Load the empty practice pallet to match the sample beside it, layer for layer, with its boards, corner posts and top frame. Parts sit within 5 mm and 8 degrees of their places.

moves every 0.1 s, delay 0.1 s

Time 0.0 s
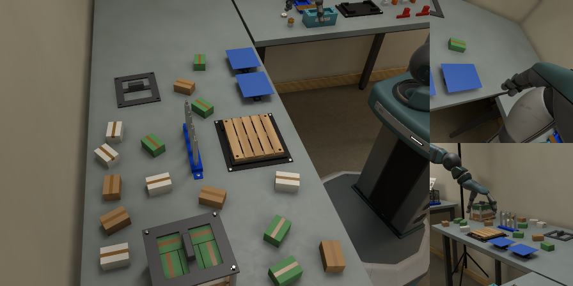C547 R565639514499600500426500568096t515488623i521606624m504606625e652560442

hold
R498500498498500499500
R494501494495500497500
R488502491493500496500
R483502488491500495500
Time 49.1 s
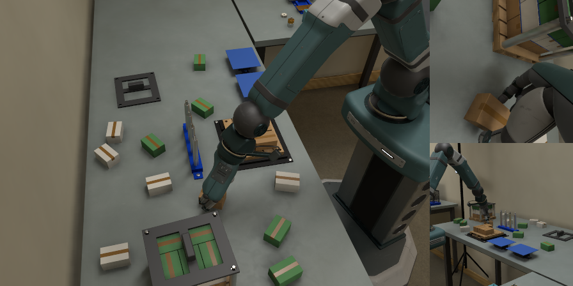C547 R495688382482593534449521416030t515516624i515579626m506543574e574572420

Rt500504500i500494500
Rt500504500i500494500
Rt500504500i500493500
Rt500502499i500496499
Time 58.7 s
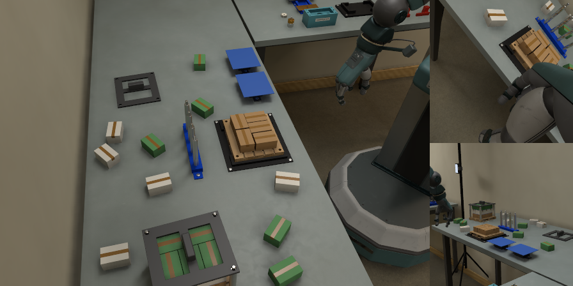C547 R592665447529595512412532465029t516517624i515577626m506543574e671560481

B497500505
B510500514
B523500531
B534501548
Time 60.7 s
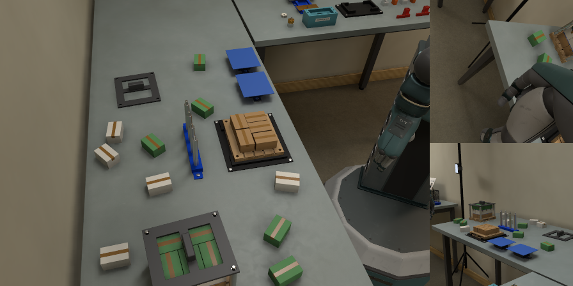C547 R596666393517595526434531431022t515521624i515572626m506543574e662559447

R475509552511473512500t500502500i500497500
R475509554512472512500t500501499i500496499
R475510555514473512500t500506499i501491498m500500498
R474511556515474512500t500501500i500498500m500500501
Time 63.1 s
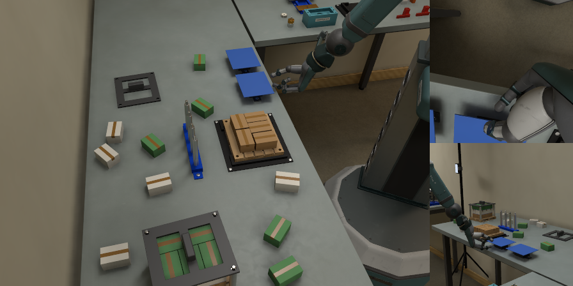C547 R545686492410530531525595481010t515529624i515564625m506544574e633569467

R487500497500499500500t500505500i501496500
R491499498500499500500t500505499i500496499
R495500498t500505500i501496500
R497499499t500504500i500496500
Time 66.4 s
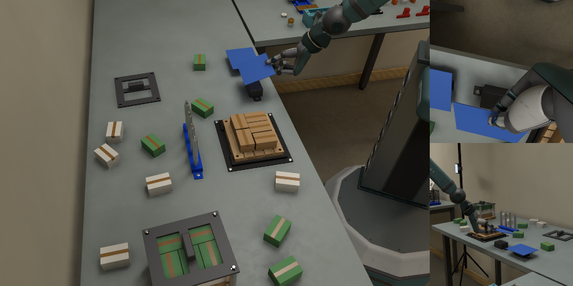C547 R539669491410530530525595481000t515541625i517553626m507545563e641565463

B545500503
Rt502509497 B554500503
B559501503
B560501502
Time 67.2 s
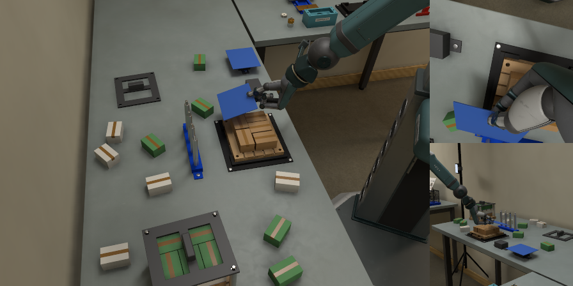C547 R522669450409530530526595481000t515541625i517553626m507545563e624565423

B517500500
hold
hold
hold
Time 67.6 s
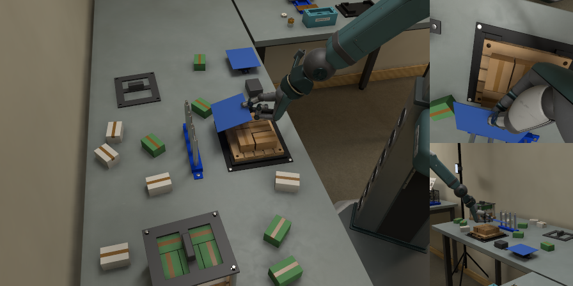C547 R519669441409530529526595481000t515541625i517553626m507545563e621565415

hold
R510495497 B500500500
R522491495
R536493490500499500500
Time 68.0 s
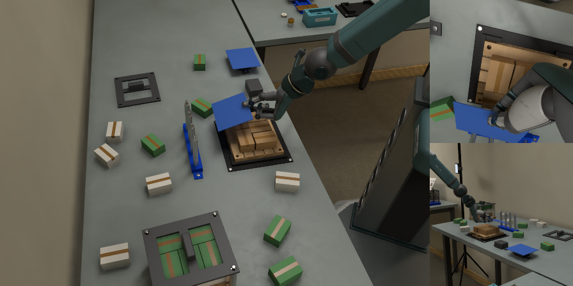C547 R520668441409530529526595481000t515541625i517553626m507545563e622564415

R543499487
R536506489500499500500
R523512493
R510509497
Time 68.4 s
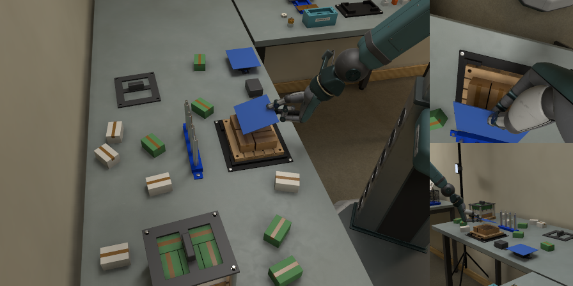C547 R537668437409530528525595482000t515541625i517553626m507545563e635560412

R503503499
hold
hold
R497504500
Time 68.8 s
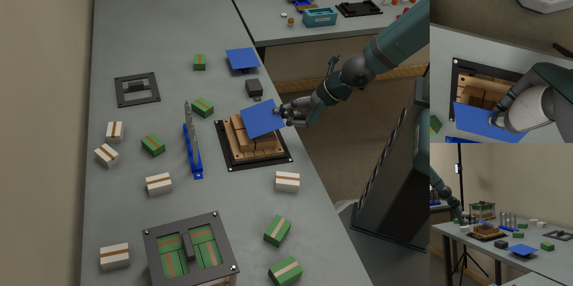C547 R539670436409530528526595482000t515541625i517553626m507545563e636560412

R496509499
R497514499
R500517500
R502516500
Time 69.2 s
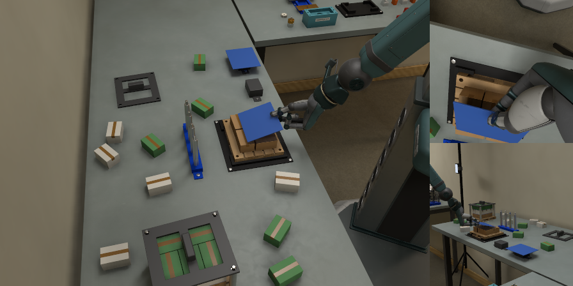C547 R538674436409530528526595481000t515541625i517553626m507545563e631561412

R503514500
R503510500
R502506500t502507498i501492498
Rt500502499i500497499
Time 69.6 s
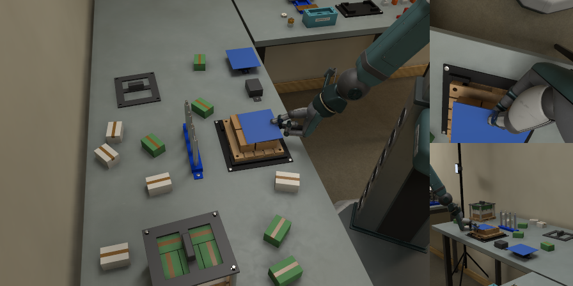C547 R539680436409530528526595481000t515541625i517553626m507545563e626563413

Rt500499500i500501500
Rt500498500i500505501
Rt500497499i499506500
Rt500491499i498513499m500499505
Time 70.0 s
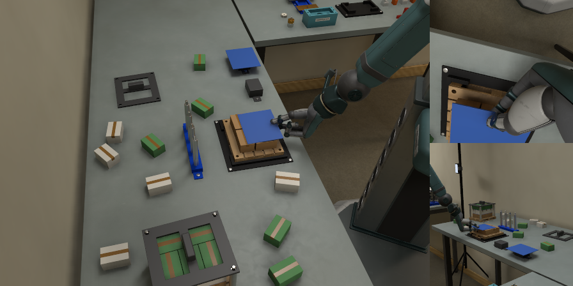C547 R539680436409530528526595481000t515538625i517553626m507545563e626563414

Rt500491499i498515498m500498507
Rt500495500i499508499m500499508
Ri500501500
Rt500501500i500496500m500501503
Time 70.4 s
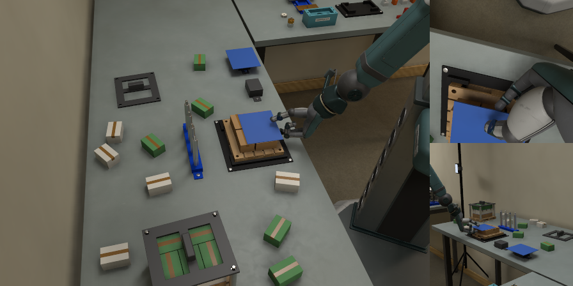C547 R539680436409530528526595481010t515530624i515566625m507543570e626563414

Rm500500502
Rt500501500m500500502
hold
hold
R504500501
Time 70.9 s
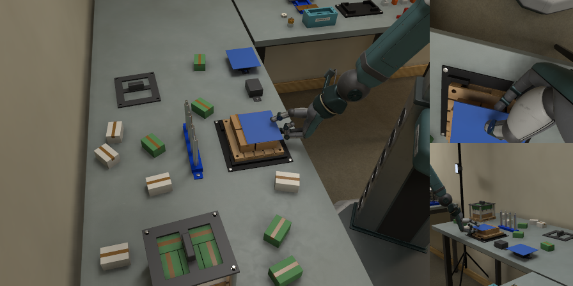C547 R539680436409530528526595481007t515531624i515563625m507543573e626563414

R508500501
R509500502500501500500
R509499502
R506493502500501500500
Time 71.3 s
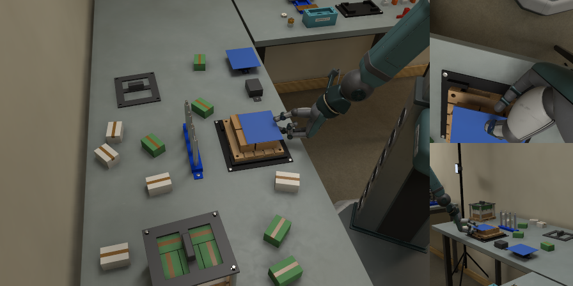C547 R542680436409530529526595481007t515531624i515562625m507543574e627562414

R502488502
R497491501
R493497500
R490500499500499500500
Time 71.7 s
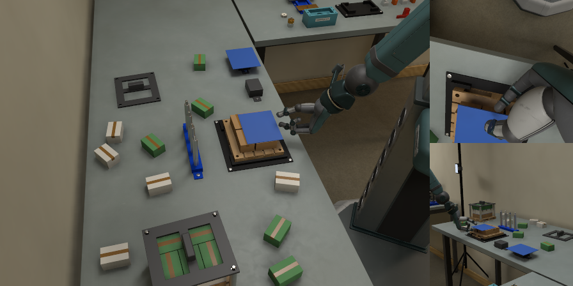C547 R543677437409530529526595481007t515531624i515562625m507543574e632561413

R490500499
R491500500
R492500500
hold
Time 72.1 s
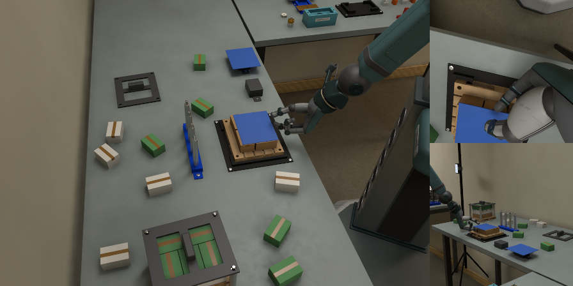C547 R539677437409530529526595481007t515531624i515562625m507543574e629562413

hold
hold
R504496501
R507491501
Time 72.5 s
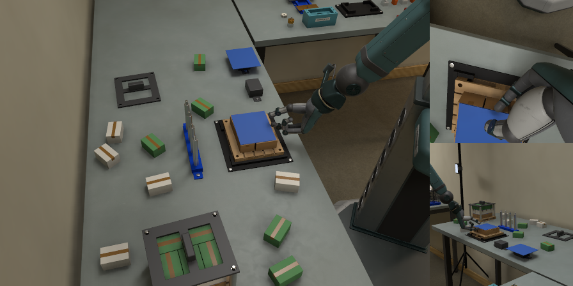C547 R538677437409530529526595481007t515531624i515562625m507543574e628562413

R505480501
R502474501
R500481500
hold
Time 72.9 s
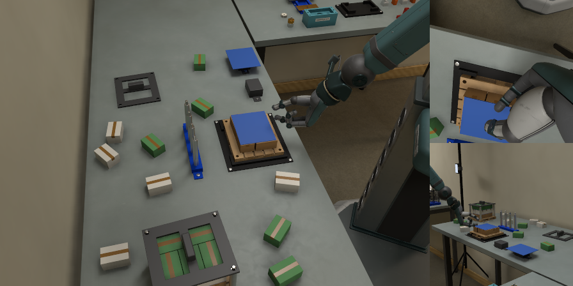C547 R540669437409530529526595482007t515531624i515562625m507543574e636560412

hold
hold
hold
B494500492
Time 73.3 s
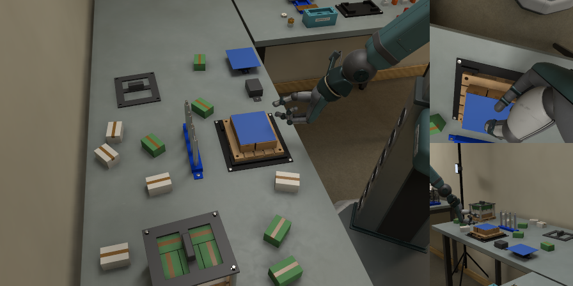C547 R540667437409530529526595481007t515531624i515562625m507543574e638560411

B485500478
R501500503 B474501463
B465502450
B458502440
